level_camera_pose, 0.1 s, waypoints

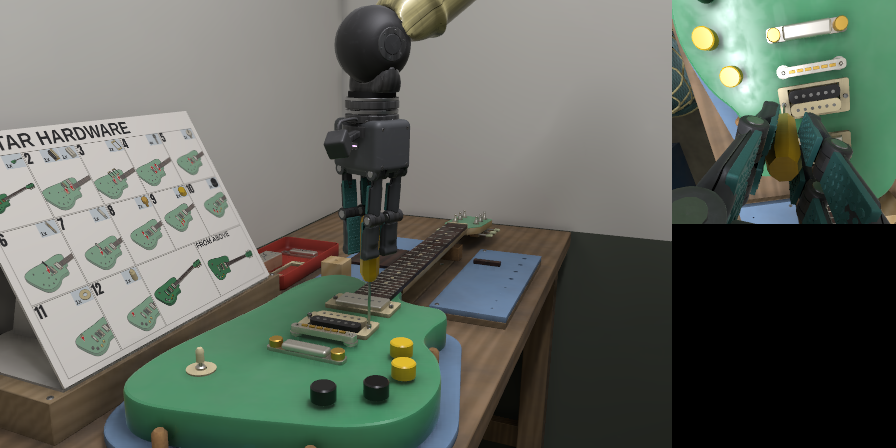R 41 211 770, 0 100 0, -63 0 78, 20. Base. Camera 379, 0 24 97, 100 0 0
R510553443500600500437500578020 B500500500

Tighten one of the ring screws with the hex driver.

R510551443500600500411500545000
